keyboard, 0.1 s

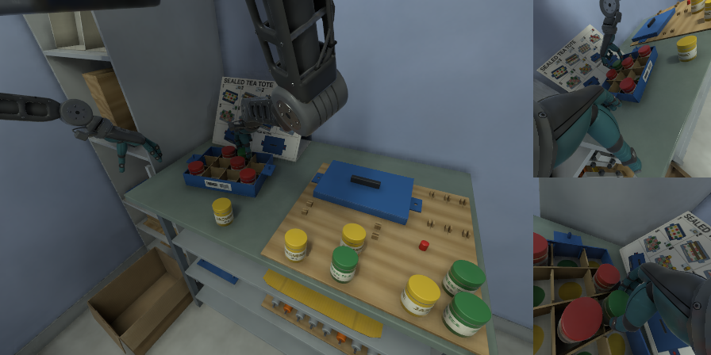R -106 462 810, 2 100 1, -45 0 89, 48, tips 15 14 124, 24 77 125, 6 77 125, -10 42 56. L -437 418 679, 0 100 0, -86 0 -50, 96, tips 15 12 123, 21 -106 124, 4 -106 125, -13 -107 122. Base. Camera 532, -3 59 81, 100 5 0

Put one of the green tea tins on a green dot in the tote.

R> z5 thumb 0 -2 0 index 0 3 0 middle 0 3 0
